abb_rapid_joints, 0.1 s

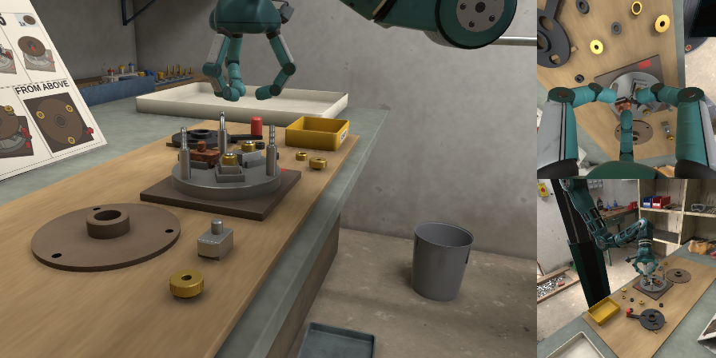R joints -37 18 102 -37 -100 -126, 449 191 127, 0 -1 -100, -86 51 0, 31, tips 0 -24 136, 20 12 136, -20 12 137. Torso joints 794. Base. Camera 21 681 237, 58 -74 -34, -78 -62 2
MoveAbsJ [-36.5,18.2,102.2,-37.4,-100.1,-126.2], vmax, fine, tool0;
g_MoveTo 30.5;
Set_thumb [0.0,-23.8,136.3];
Set_index [20.2,11.7,136.2];
Set_middle [-20.3,11.7,136.5];
Set_torso [794.3];
Set_base [0.0,0.0,0.0];

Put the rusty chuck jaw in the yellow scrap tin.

MoveAbsJ [-40.2,23.4,93.0,-39.2,-100.9,-118.0], vmax, fine, tool0;
g_MoveTo 30.6;
Set_thumb [0.0,-23.7,136.3];
Set_index [20.3,11.8,136.2];
Set_middle [-20.6,11.5,136.5];
